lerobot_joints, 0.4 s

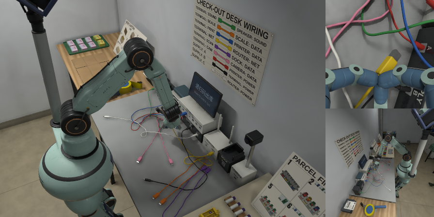R joints 9 40 119 -95 -28 95, 488 37 79, 29 42 -86, 96 -15 25, 2, tips 0 -11 132, 7 2 129, -6 5 133. Torso joints 322. Base. Camera -78 -919 1112, 36 68 -63, 88 -47 0
{"j1.pos": 9.1, "j2.pos": 40.0, "j3.pos": 118.9, "j4.pos": -94.9, "j5.pos": -28.2, "j6.pos": 95.5, "grip.pos": 1, "thumb_x.pos": 0.0, "thumb_y.pos": -11.0, "thumb_z.pos": 131.6, "index_x.pos": 6.9, "index_y.pos": 2.3, "index_z.pos": 129.3, "middle_x.pos": -6.3, "middle_y.pos": 5.1, "middle_z.pos": 132.9, "t1.pos": 321.8, "forward.pos": 0.0, "left.pos": 0.0, "turn_left.pos": 0.0}

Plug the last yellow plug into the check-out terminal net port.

{"j1.pos": 9.1, "j2.pos": 36.1, "j3.pos": 126.6, "j4.pos": -69.1, "j5.pos": -25.0, "j6.pos": 85.8, "grip.pos": 0, "thumb_x.pos": 0.0, "thumb_y.pos": -7.2, "thumb_z.pos": 128.6, "index_x.pos": 4.5, "index_y.pos": 2.3, "index_z.pos": 128.4, "middle_x.pos": 0.3, "middle_y.pos": 0.1, "middle_z.pos": 127.5, "t1.pos": 321.9, "forward.pos": 0.2, "left.pos": 0.0, "turn_left.pos": 0.0}
